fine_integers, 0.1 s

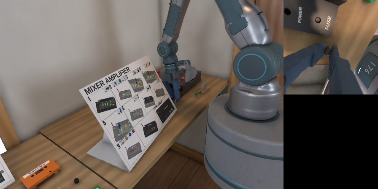R 377 -87 840, -20 0 -98, -98 1 20, 13. Base. Camera -46 691 1282, 58 -69 -43, -78 -62 -7
37700,-8681,84003,21048,-21217,-2154,1347,0,0,0

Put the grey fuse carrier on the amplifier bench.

37685,-8720,83368,21059,-21224,-2124,0,-4,0,-2
